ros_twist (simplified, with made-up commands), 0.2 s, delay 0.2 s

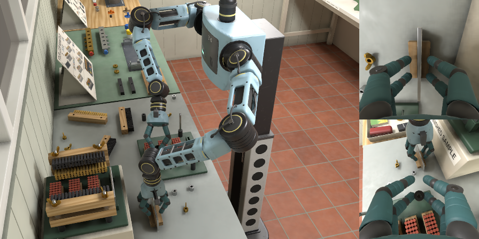R 375 196 172, 20 68 -71, 96 -28 0, 13, tips 19 -15 131, 19 15 131, -19 15 132, -19 -15 131. L 429 375 48, 0 0 -100, 100 -2 0, 27, tips 19 22 131, 19 -21 131, -19 -22 131, -19 22 131. Base. Camera 564 1303 1115, -20 -78 -59, -97 25 -1

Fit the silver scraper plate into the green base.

right_twist: {linear: {x: 0.003, y: -0.001, z: -0.121}, angular: {x: 0.00, y: 0.00, z: 0.00}}
right_gripper: {position: 0.013}
right_thumb: {thumb_x: 0.000, thumb_y: 0.000, thumb_z: 0.000}
right_index: {index_x: 0.000, index_y: 0.000, index_z: 0.000}
right_middle: {middle_x: 0.000, middle_y: 0.000, middle_z: 0.000}
right_ring: {ring_x: 0.000, ring_y: 0.000, ring_z: 0.000}
left_twist: {linear: {x: 0.000, y: 0.000, z: 0.000}, angular: {x: 0.00, y: 0.00, z: 0.00}}
left_gripper: {position: 0.012}
left_thumb: {thumb_x: 0.000, thumb_y: -0.014, thumb_z: 0.000}
left_index: {index_x: 0.000, index_y: 0.013, index_z: 0.000}
left_middle: {middle_x: 0.000, middle_y: 0.013, middle_z: 0.000}
left_ring: {ring_x: 0.000, ring_y: -0.013, ring_z: 0.000}
cmd_vel: {linear: {x: 0.000, y: 0.000}, angular: {z: 0.00}}
